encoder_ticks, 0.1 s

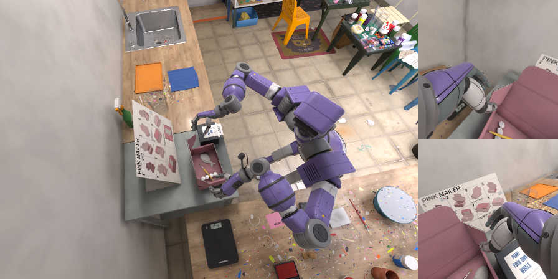R joints 130 57 -79 121 53 -81 126, 584 -168 195, 51 49 -71, 69 -72 0, 41, tips 15 18 124, 21 75 125, 4 75 125, -12 75 122. L joints -40 133 91 122 53 -87 141, 575 109 196, 54 -46 -70, -65 -76 0, 41, tips 15 -19 124, 21 -74 125, 4 -75 125, -13 -76 122. Torso joints 359. Base. Camera 633 324 1065, -9 -44 -89, -97 25 -3
3532,2698,1155,3428,2652,1124,3482,41,15,18,124,21,75,125,4,75,125,-12,75,122,1591,3566,3082,3441,2651,1059,3649,41,15,-19,124,21,-74,125,4,-75,125,-13,-76,122,359,0,0,2048

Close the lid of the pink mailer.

3534,2701,1157,3429,2657,1123,3478,43,15,18,124,21,75,125,4,76,125,-12,76,122,1596,3563,3084,3443,2659,1056,3646,43,15,-18,124,21,-76,125,4,-76,125,-13,-76,122,359,0,0,2048
